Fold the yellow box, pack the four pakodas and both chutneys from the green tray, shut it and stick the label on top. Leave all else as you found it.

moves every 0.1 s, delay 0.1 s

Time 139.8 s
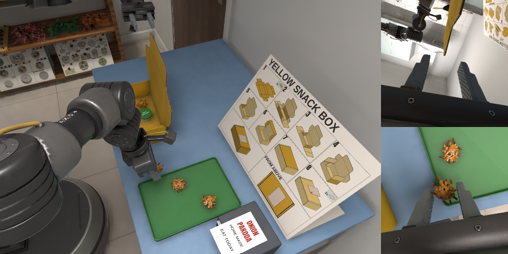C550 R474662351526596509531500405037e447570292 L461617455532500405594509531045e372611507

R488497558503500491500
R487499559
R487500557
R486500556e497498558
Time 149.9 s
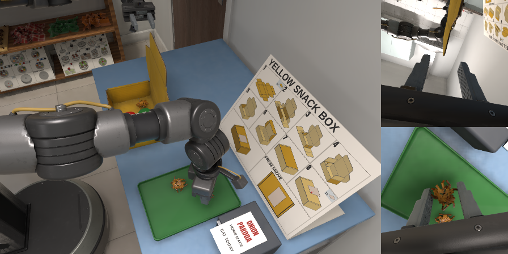C550 R510671333506600499472501404039e451584313 L461617456532500405594509531045e372611507

R465482526500485492500e495482463
R461486529500483491500
R459490531500482491500
R460493530500481491500
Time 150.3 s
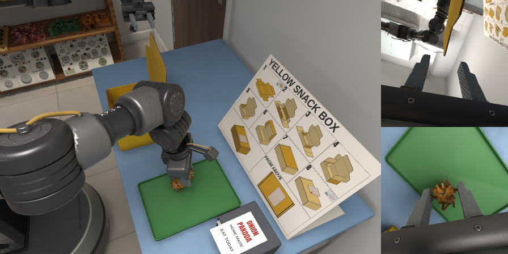C550 R496664343518598502493503400040e449576297 L461617455532500405595509531045e372611507

R461495530500481491500
R463496530500481490500
R464497533500482490500
R465497536500484492500
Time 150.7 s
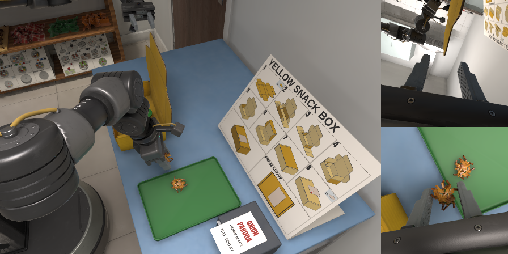C550 R479662357532594508521502402040e448573295 L461617455532500405595509531045e372611507

R466498541500489495500e503494533
R467498546500494498500
R468498551
R470498553
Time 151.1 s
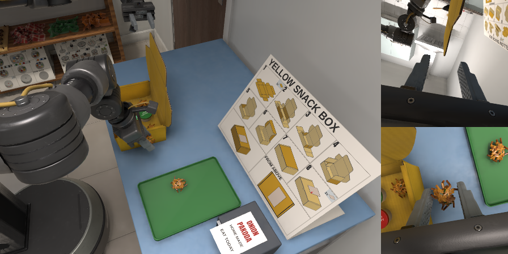C550 R468661371535593512531501405040e449571306 L461617455532500405594509531045e372611507

R471499553
R472500553e490494561
R472500554e485492563
R472500554e482494560
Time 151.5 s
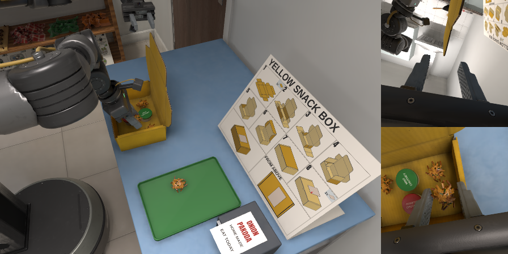C550 R456661392535593512531500405040e447571328 L461617455532500405594509531045e372611507

R472499553e477491558
R474501552e475493555
R477504547
R480515540
